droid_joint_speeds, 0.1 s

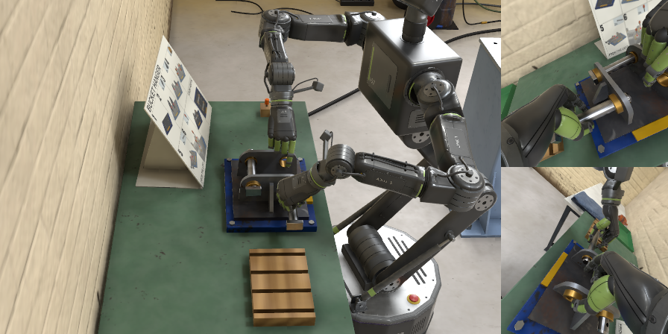R joints 96 8 -91 87 95 -53 3, 443 151 963, 0 1 -100, 23 97 1, 41, tips 15 8 124, 15 85 126, 6 44 74, -10 40 66, -22 39 60. L joints 62 73 -55 103 89 -63 17, 487 322 936, -11 -25 -96, -97 24 5, 9, tips 16 -29 124, 16 -63 126, 6 -45 63, -10 -43 56, -22 -42 51. Torso joints 362. Base. Camera 1008 1538 2072, -25 -75 -61, -96 29 3

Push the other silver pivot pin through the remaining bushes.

[0.00, 0.00, 0.00, 0.00, 0.00, 0.00, 0.00, 0.57, 0.000, 0.000, 0.000, 0.000, 0.000, 0.000, 0.000, 0.000, 0.000, 0.000, 0.000, 0.000, 0.000, 0.000, 0.000, 0.00, 0.00, 0.00, 0.00, 0.00, 0.00, 0.00, 1.00, 0.000, 0.000, 0.000, 0.000, 0.000, 0.000, 0.000, 0.000, 0.000, 0.000, 0.000, 0.000, 0.000, 0.000, 0.000, 0.000, 0.000, 0.000, 0.00]
